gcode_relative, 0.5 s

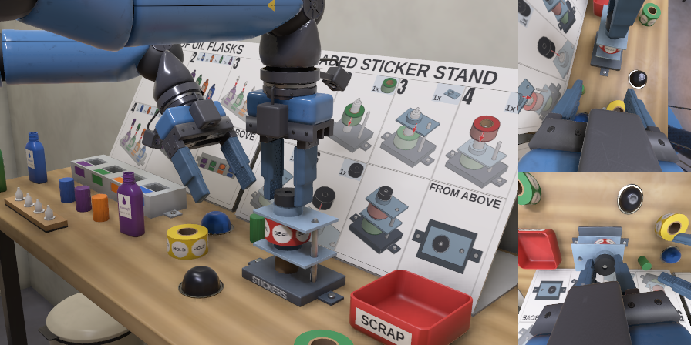R 603 -34 120, 0 0 -100, -56 83 0, 34. L 555 84 97, 26 -62 -74, -92 -39 0, 74. Camera 332 -673 357, 33 90 -29, 94 -34 0

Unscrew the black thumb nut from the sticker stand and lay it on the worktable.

T1 G91 G1 X0.1 Y0.0 Z1.0 A0.0 B0.0 C31.8 S24.3
T2 G91 G1 X0.0 Y0.1 Z0.0 A0.0 B0.0 C0.0 S74.0
